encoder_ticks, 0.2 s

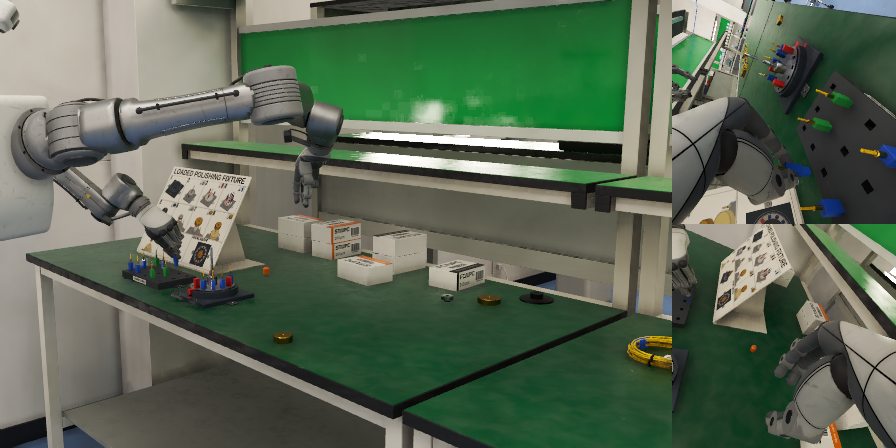R joints 79 85 -79 97 117 -46 -19, 661 -396 242, -5 8 -100, 75 66 2, 40, tips 14 23 134, 26 79 135, 7 79 135, -11 43 71. L joints 81 45 -111 95 -1 7 41, 636 3 66, 45 -22 -87, 29 95 -9, 0, tips 17 -40 134, 18 -62 135, 7 -49 67, -12 -47 60. Torso joints 675. Base. Camera -944 -1372 515, 86 47 -18, 48 -88 0
2942,3011,1144,3157,3383,1520,1833,40,14,23,134,26,79,135,7,79,135,-11,43,71,2964,2563,785,3124,2039,2131,2509,0,17,-40,134,18,-62,135,7,-49,67,-12,-47,60,675,0,0,2048

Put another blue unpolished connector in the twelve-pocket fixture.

2943,3011,1144,3157,3383,1520,1833,40,14,22,133,26,79,135,7,78,135,-11,43,71,2972,2539,795,3138,2060,2041,2552,0,22,-80,112,26,-22,110,7,-49,67,-12,-47,60,674,0,0,2048
